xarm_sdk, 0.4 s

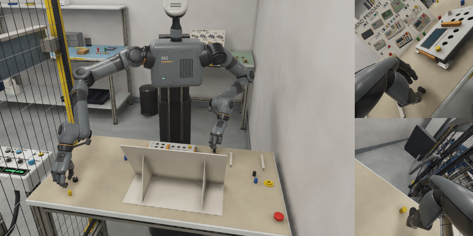R 608 -513 70, 0 0 -100, 97 -26 0, 14, tips 17 25 108, 26 67 109, 6 43 75, -13 40 66. L 329 183 52, 0 0 -100, -87 50 0, 32, tips 17 -23 124, 26 -71 125, 6 -71 125, -13 -40 67. Camera 1590 -120 863, -89 7 -45, 8 100 0
right.set_servo_cartesian([608.0, -513.3, 70.3, 179.8, -0.1, 75.1])
right.set_gripper_position(124)
right.move_thumb(16.9, 24.9, 107.6)
right.move_index(25.8, 67.5, 108.8)
right.move_middle(5.6, 43.5, 74.5)
right.move_ring(-13.1, 40.5, 66.4)
left.set_servo_cartesian([329.4, 183.4, 52.4, 180.0, -0.2, -119.8])
left.set_gripper_position(285)
left.move_thumb(16.9, -22.5, 123.6)
left.move_index(25.7, -71.2, 124.8)
left.move_middle(5.6, -71.2, 124.8)
left.move_ring(-13.1, -40.4, 66.7)

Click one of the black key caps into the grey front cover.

right.set_servo_cartesian([608.1, -513.2, 70.3, 179.9, -0.1, 75.1])
right.set_gripper_position(126)
right.move_thumb(17.0, 24.7, 107.6)
right.move_index(25.6, 66.8, 109.2)
right.move_middle(5.6, 43.6, 74.4)
right.move_ring(-13.2, 40.5, 66.5)
left.set_servo_cartesian([329.7, 182.5, 31.0, 180.0, -0.2, -119.8])
left.set_gripper_position(248)
left.move_thumb(16.9, -24.0, 123.2)
left.move_index(25.8, -68.6, 124.3)
left.move_middle(5.6, -68.8, 124.2)
left.move_ring(-13.1, -40.4, 66.8)
